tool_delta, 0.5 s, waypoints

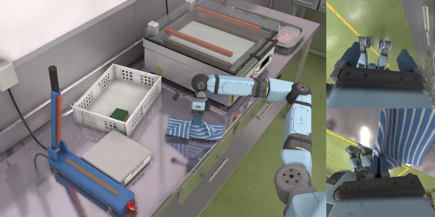R 154 1100 1162, -4 95 -32, 14 32 94, 3. L -30 1041 435, 0 100 0, -15 0 99, 94. Camera 2071, 1 66 75, 100 -1 0

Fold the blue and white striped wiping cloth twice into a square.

R502522497502500500499 L500500500
